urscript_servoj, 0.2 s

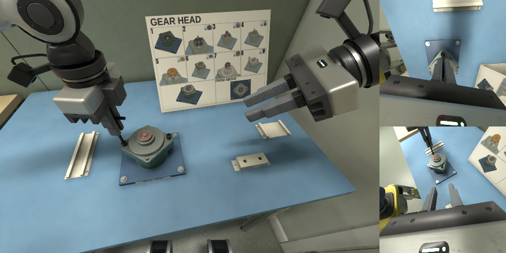R joints 138 73 -127 134 -47 45 143, 329 -117 206, 12 76 -64, 99 -16 0, 30. L joints 131 44 -119 126 114 -75 156, 336 157 142, 0 0 -100, 100 -9 0, 5. Torso joints 382. Base. Camera 118 -1 392, 66 0 -75, -1 -100 0
servoj([2.4042, 1.2752, -2.2105, 2.3329, -0.8178, 0.7784, 2.4991]) # right
rq_move(186) # right
servoj([2.2848, 0.7709, -2.0821, 2.1954, 1.9923, -1.3152, 2.7193]) # left
rq_move(243) # left
set_torso([0.382])
set_base([0.000, 0.000, 0.0000])

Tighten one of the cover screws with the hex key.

servoj([2.2320, 0.7929, -2.0189, 2.1995, 1.9678, -1.3564, 2.3387]) # left
rq_move(255) # left
set_base([0.000, 0.000, 0.0001])
